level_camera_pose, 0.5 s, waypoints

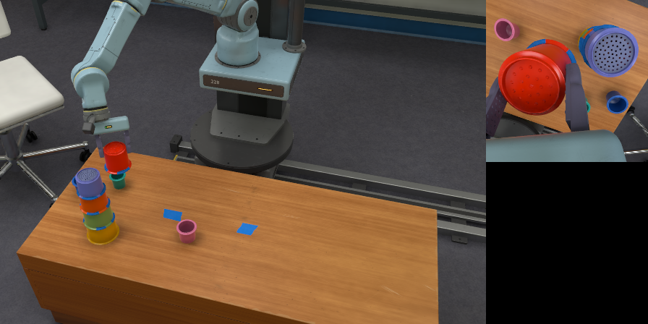R -371 888 1048, 12 89 -44, -97 0 -26, 60. Base. Camera 1582, 0 66 75, 100 0 0
R407722512512589456403500474060 B500500500

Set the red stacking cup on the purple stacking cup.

R396722509506589455404493474057
